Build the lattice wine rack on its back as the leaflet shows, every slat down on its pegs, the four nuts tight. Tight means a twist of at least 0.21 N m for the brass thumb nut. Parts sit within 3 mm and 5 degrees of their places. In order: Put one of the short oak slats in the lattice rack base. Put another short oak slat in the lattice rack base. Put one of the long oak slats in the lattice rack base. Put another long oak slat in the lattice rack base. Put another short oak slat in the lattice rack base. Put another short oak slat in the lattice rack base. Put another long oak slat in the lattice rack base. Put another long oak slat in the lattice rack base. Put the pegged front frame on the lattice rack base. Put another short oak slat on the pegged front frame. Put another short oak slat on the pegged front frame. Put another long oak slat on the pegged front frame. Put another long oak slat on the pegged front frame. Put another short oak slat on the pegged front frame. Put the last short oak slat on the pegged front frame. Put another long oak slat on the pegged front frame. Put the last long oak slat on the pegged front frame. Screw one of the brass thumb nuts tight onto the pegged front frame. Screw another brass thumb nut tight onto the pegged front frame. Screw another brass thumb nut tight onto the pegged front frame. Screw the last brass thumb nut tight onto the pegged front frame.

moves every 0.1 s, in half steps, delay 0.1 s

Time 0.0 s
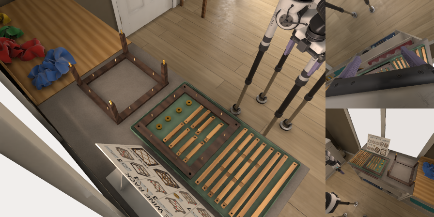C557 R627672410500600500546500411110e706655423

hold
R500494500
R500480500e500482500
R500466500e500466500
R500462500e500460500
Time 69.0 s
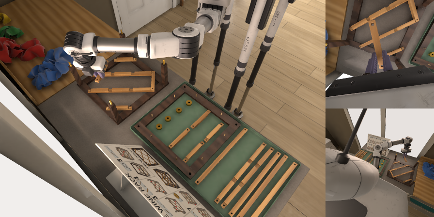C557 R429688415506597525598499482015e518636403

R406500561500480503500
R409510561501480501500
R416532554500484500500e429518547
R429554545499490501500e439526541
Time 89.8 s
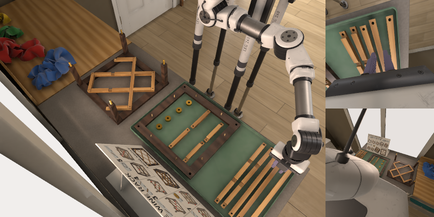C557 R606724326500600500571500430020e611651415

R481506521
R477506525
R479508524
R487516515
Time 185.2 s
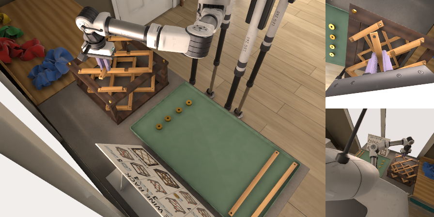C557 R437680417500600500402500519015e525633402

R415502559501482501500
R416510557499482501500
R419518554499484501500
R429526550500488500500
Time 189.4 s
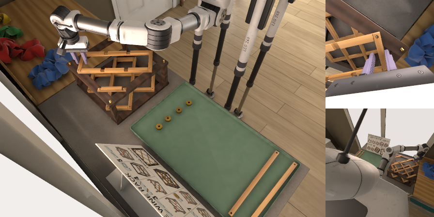C557 R407691437499600500400499500027e496638417

R590486448500468500500
R597492447501466499500e594486450
R598494451501464499503e595488457
R598496451501464499500e598486465
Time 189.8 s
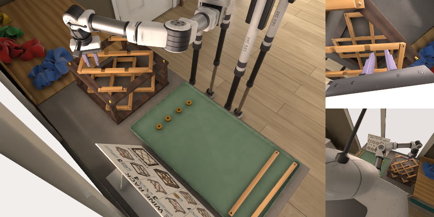C557 R425686426499600500402499479027e514633407

R595498448500464497500e596488473
R594500447500464497500
R594502447500464500495
R597502447500464500500e599520481
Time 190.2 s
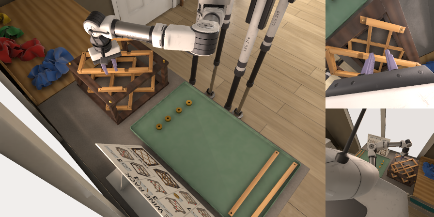C557 R446685415500600500411500454030e535631400

R598504446501464499500e596530484
R597506444501464499505e599516495
R598506446500464500500
R597506450500466500500
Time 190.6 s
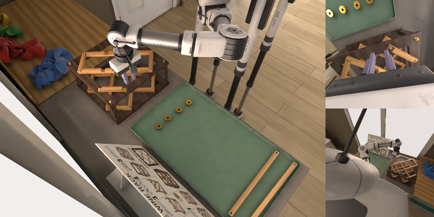C557 R467686403499600500427499431025e557634397

R597508450500466497500
R595510448500464497500
R594512450501464499500
R592510448500464500500e579512526
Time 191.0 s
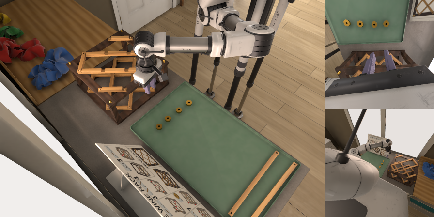C557 R488688392500600499448499415025e578634401

R592508448500464500500
R592510448500466500500
R595512448501466499500
R597514447500464497500
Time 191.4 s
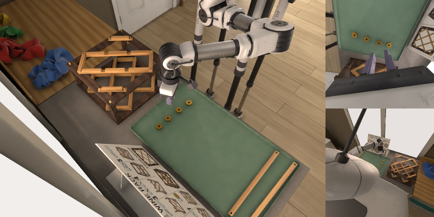C557 R508690381499600500473500404025e595636408

R595516446499464499500
R595516446500464500500
R595516448500466500500e544516530
R594516450499466499500e539516529
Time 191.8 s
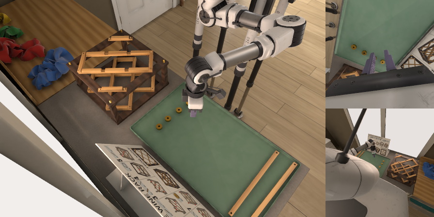C557 R529693369500600500500500400025e607637415

R594518450499464499500e532508527
R594518450500464500500e525496526
R594518450500464500500
R594518447499464499500
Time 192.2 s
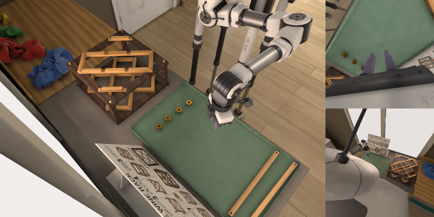C557 R550697358500600500526500404025e614639421

R592520448499466499500
R591520450500466500500
R591522450500464500500
R590526448499464499500
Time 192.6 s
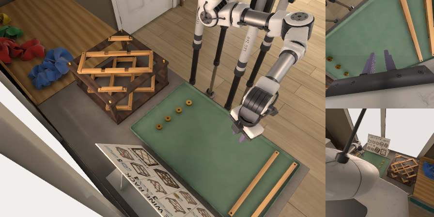C557 R570701346500600500551500414025e617641423

R590530448499468499500
R591536450500474500500
R580550455500482500500
R560568469499492499500
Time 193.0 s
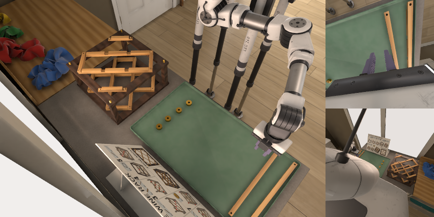C557 R590708335500600500570501429025e617646421

R536572482
R513562493
R501540499
R500518500
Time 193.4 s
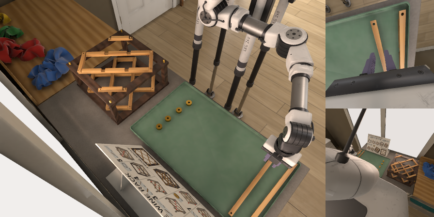C557 R599722330500600500573500431025e616654419

hold
hold
R499510499
R500522497
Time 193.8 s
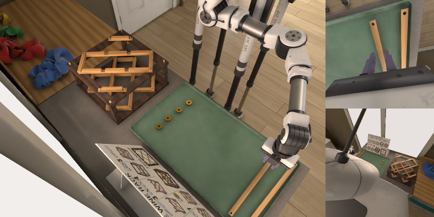C557 R599724330500600500573500431025e616655419

R500528497
R500528497
R499526499
R499520501
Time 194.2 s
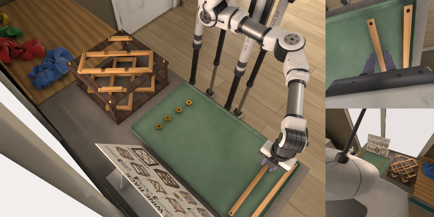C557 R599730330500600500573500431025e616658418

R499512501
hold
hold
R500500500500500500475
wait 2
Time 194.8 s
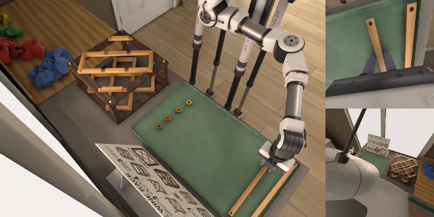C557 R599733330500600500573500431025e615659418

hold
hold
hold
R499498501
R500490500
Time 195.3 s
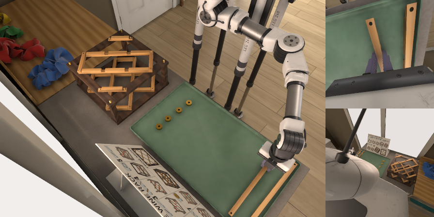C557 R599733330500600500573500431015e615659418

R500478500
R500460500
R499444501
R500438500
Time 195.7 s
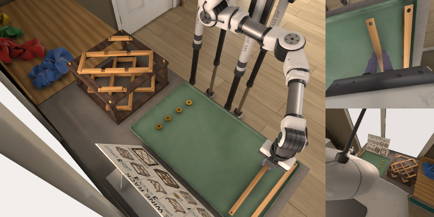C557 R599728330500600500573500431015e616657418

R501444501
R501458499
R501474499
R500488497
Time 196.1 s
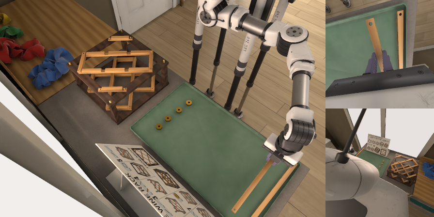C557 R599716330500600500573500431015e616651419

hold
hold
hold
R479474515500508500500e508492511
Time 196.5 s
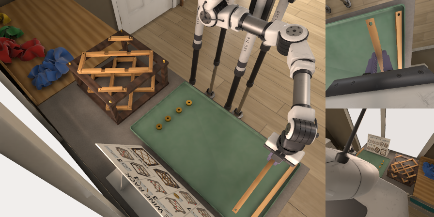C557 R599715330500600500573500431015e615650418

R454448531500518500500
R433442543500532500500
R416450549500542500500
R412460553501546501500
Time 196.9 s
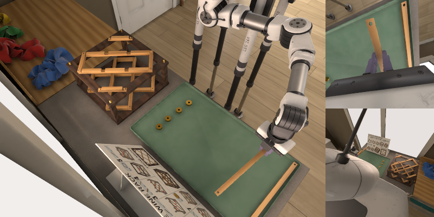C557 R588705337501600499559499419015e617646422

R413464554501548501500
R410466557501550501500
R408468560501550501500
R406470559500548500500
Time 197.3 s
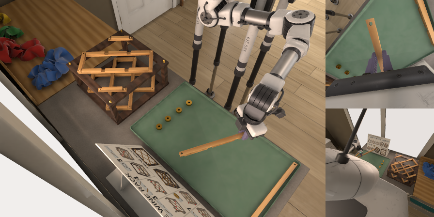C557 R568697349500600499526499404015e618640425

R406472559500548500500
R406476561501548501500e483490486
R406478561501548501500e480496480
R406480559501548501500
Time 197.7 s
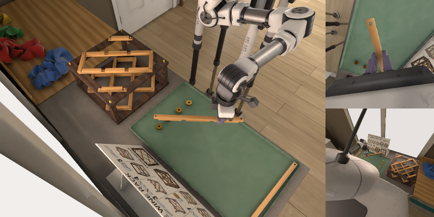C557 R548691363500600499490499400015e616636424

R408480557500548500500
R406480559500548500500
R403480559501548501500
R403482559501548501500
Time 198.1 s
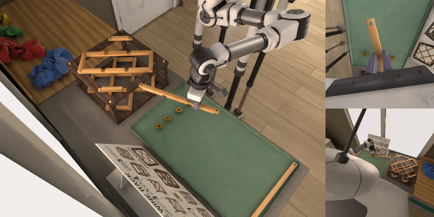C557 R528687376500600499455499411015e609634418

R406482559500548500500e444496460
R406484559500548500500
R402486557500548500500
R403490559500548500500
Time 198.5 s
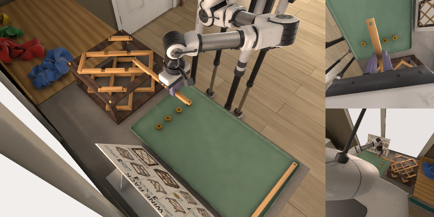C557 R507683389501600499426500433015e597632410

R406494559501548501500
R408496560501548501500
R406494561501546501500e408504470
R403496561500546500500e401506474
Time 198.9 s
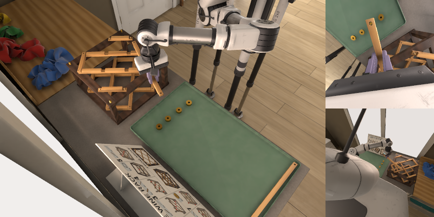C557 R486682402500600499407500464015e579631402

R403500561500546500500
R409508559500540500500
R419516552501530501500
R443528536500516503500
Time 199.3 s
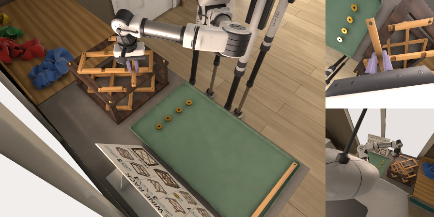C557 R466683415501600499400501495015e556631398

R470534521
R490524510
R497508503
hold
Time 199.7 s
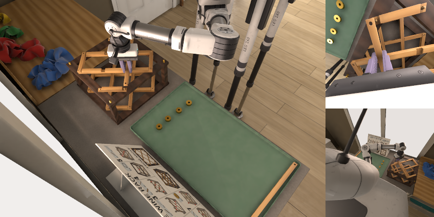C557 R460688419500600499400500500015e548633397

hold
R492502494503500500500
R485506490
R489506494
hold
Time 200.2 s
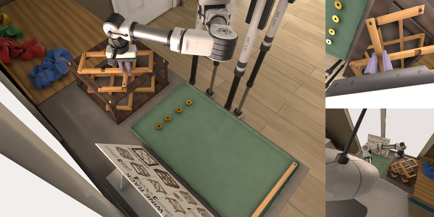C557 R458689418500600500400500500015e546634397

R500498500
hold
R500500500501500499500
R500500500
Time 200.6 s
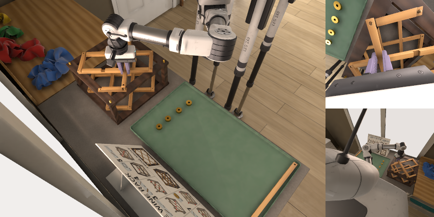C557 R458689418500600500400500500015e546634397

R500506500
R499514501
R497518500
R499516499
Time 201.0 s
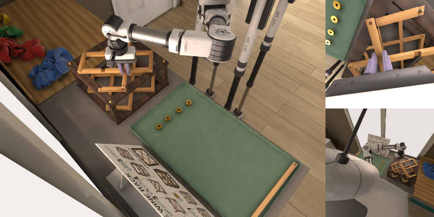C557 R458691418500600500400500500015e545635397

R501510499
R504504499
R504504501
hold
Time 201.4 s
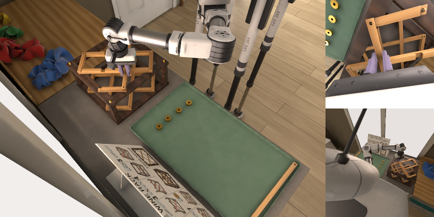C557 R458693418500600501400500500015e546636397

R497500500
hold
R499502499
R500506500
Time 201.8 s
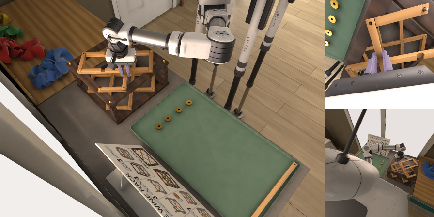C557 R458693418500600500400500500015e545636397

R501508499
hold
hold
hold
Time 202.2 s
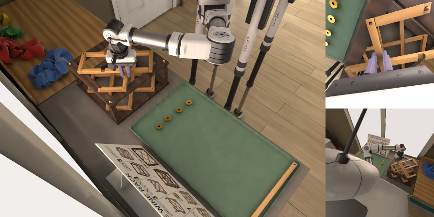C557 R458694418500600500400500500015e545637396

R500500500500500500514
R500500500500500500512
hold
hold
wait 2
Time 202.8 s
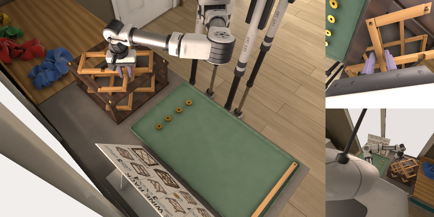C557 R458694418500600500400500500027e545637396

R509486494
R523462486500498500500
R548454472500488500500
R574470458500474500500e582490504
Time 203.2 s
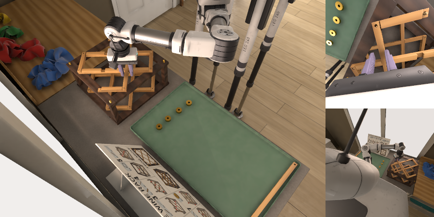C557 R461689416500600500400500498027e548635397

R590486448500462500500e599498506
R594496441500458500500
R594502441500458500493
R591506441501458499500
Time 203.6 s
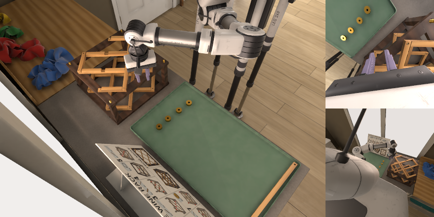C557 R480686404499600500405499470027e568633399

R592508440501458499500
R592510440499458499500
R592512440499458499500
R592514443500458500500e570510535
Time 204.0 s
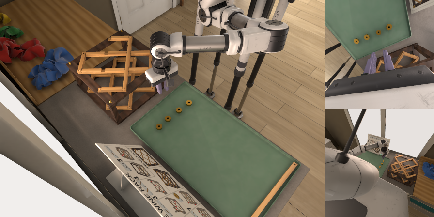C557 R500688391499600500419499441020e588633405

R592514443500458500500e569514536
R594512441499458499500e556510534
R594512441500458497500
R594516441500458500500
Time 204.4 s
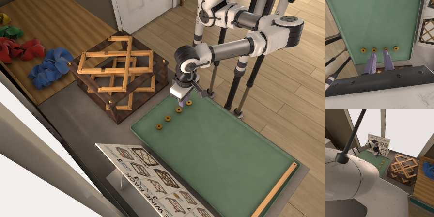C557 R521691378500600500442500419020e603636412

R592518440500460500500
R590520440499460499500
R588522441499458499500
R588520441500458500500
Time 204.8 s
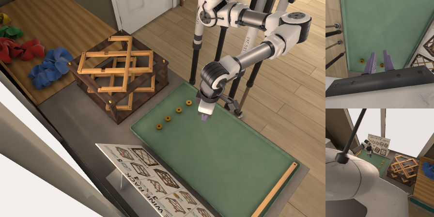C557 R541695365500600500470500405020e612638419

R588520441500458500500
R590522443499458499500
R592524443499458499500e514518509
R595526443500458500500e511524503
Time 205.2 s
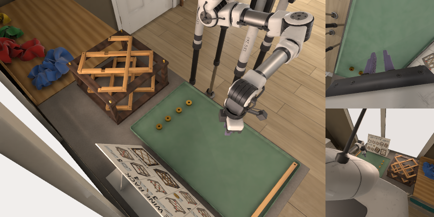C557 R560700352500600500501500400020e616640423

R594530441500458500500e504524496
R591530441499458499500
R588530441499458499500
R588530441499460499500
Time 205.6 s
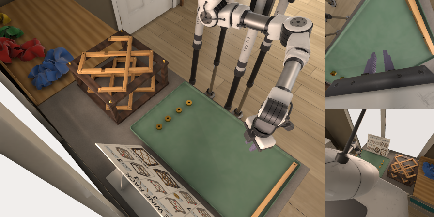C557 R581706339500600500533500406020e617645422

R588532441499460499500
R588534444499458499500
R587538446499462499500
R580544447499470499500
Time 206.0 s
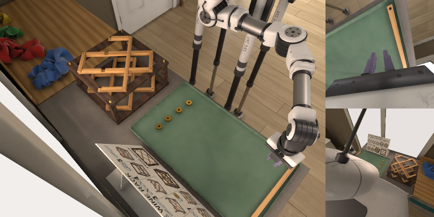C557 R600713327500600500561500420020e614650417

R563546455499480499500
R540542469
R521530485499498499500
R507514493
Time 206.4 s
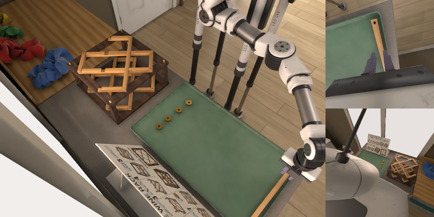C557 R612723319500600500570500429020e605658409

hold
hold
hold
hold
R497508503500500500480
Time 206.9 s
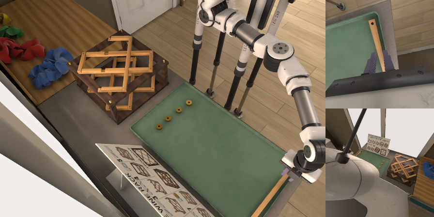C557 R613724318501600500570499429020e604660408

R494516506
R496522504
R499522501
R501518501
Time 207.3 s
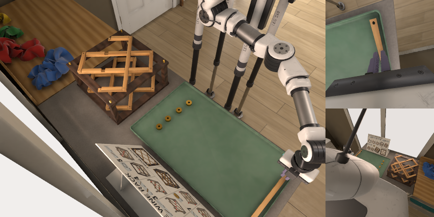C557 R612727319501600500570499429001e605661409

R501512501
R497506503
R494502506
R493500507
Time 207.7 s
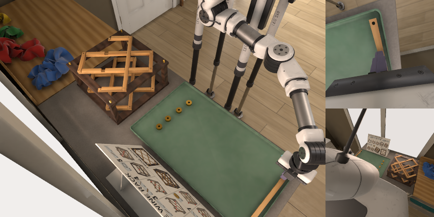C557 R612730319500600500570500429000e605662409

R493500507
R494490506
R497480503500500500525
R500478497
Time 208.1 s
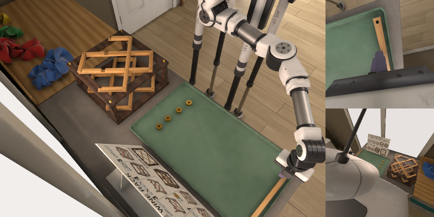C557 R611729321501600500570499429000e608661411

R501480496
R501482496
R500484497
hold
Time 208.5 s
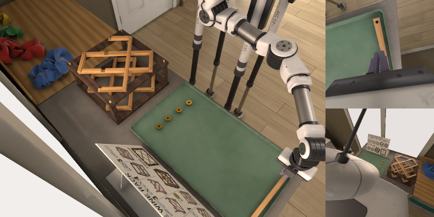C557 R611724320501600500570499429012e607659410

R501498499
hold
R500500500
hold
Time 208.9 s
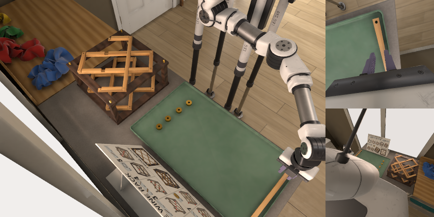C557 R611723320501600500570499429025e607659410

hold
hold
R506510497500500500475
R510522493
R509528494
